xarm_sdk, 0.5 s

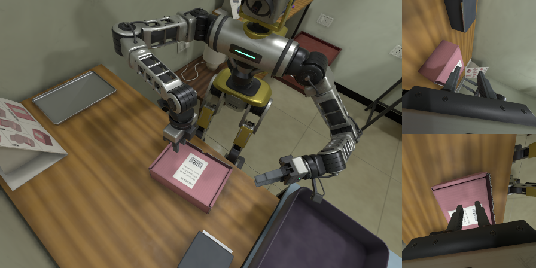R 451 -48 927, 4 0 -100, -100 5 -4, 28. L 449 226 964, 62 -71 -34, 27 -21 94, 40. Base. Camera 753 133 1500, -54 -20 -82, -48 87 11
right.set_servo_cartesian([451.2, -48.2, 926.7, -177.9, 0.3, -92.9])
right.set_gripper_position(214)
left.set_servo_cartesian([448.7, 225.7, 964.2, 109.8, 3.8, 42.6])
left.set_gripper_position(309)
base.move(0.0, 0.0, 0.0)

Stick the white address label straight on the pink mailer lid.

right.set_servo_cartesian([440.8, -149.3, 944.8, -178.1, 0.1, -92.8])
left.set_servo_cartesian([448.6, 225.8, 964.0, 109.8, 3.8, 42.6])
base.move(0.0, 0.1, 0.0)
